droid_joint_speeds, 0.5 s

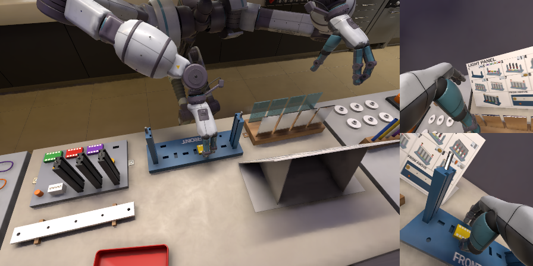R joints -7 133 37 121 66 -54 89, 735 -241 45, 3 0 -100, 98 -19 3, 47, tips 21 24 153, 30 91 155, 6 92 154. L joints 125 47 -56 111 55 -99 66, 790 200 281, 22 -8 -97, -95 -24 -20, 119, tips 21 14 152, 30 -130 154, 6 -130 154. Torso joints 281. Camera 1136 -459 669, -57 27 -78, 40 91 2

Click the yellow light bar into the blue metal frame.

[-0.05, 0.00, -0.01, -0.01, -0.06, 0.02, 0.04, 0.60, 0.000, 0.000, 0.000, 0.000, 0.000, 0.000, 0.000, 0.000, 0.000, 0.00, 0.00, 0.00, 0.00, 0.00, 0.00, 0.00, 0.00, 0.000, 0.000, 0.000, 0.000, 0.000, 0.000, 0.000, 0.000, 0.000, 0.000]
